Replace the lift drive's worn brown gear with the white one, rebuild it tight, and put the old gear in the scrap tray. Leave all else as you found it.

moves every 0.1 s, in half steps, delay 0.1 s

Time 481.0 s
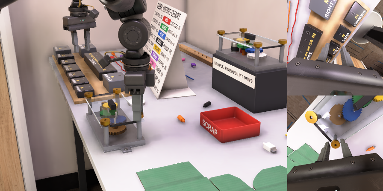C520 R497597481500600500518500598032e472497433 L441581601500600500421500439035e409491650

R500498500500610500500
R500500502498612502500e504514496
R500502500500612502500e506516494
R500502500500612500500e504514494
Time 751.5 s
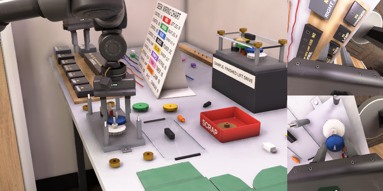C520 R481608498500600501400500492051e481513443 L441581601500600500421500439035e410491650

R502506498500502500500
R502506498498508500500
R504506496
R502506496500500498500
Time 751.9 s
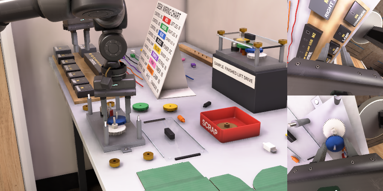C520 R481608498499600501400499491051e481513443 L441581601500600500421500439035e410491650

R500506496500494498500
hold
R500508496498500500500
R500508498498506500500
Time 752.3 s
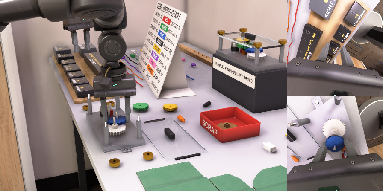C520 R481608498500600501401500490051e481513443 L441581601500600500421500439035e410491650

R500506498498506500500
R498506498500502500500
R498506500500494500500
R500506500
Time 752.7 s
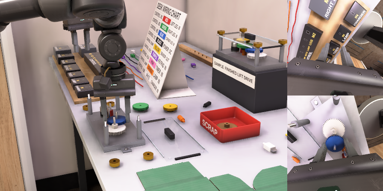C520 R481608498500600500400500492051e481513443 L441581601500600500421500439035e410491650

R502506502
R502506502500504500500
R502506500500506500500
R504506500
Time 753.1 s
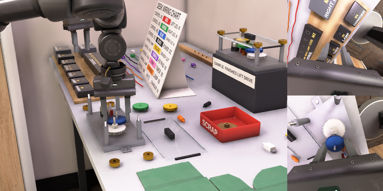C520 R481608499500600500400500491051e481513443 L441581601500600500421500439035e410491650

R504506498500498500500
R506506498500494500500
R506506496
R504506496500502498500
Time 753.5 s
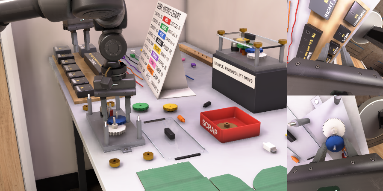C520 R481608499499600500400499490051e481513443 L441581601500600500421500439035e410491650

R504506494500508498500
hold
R504508494498498498500
R501506492498492498500
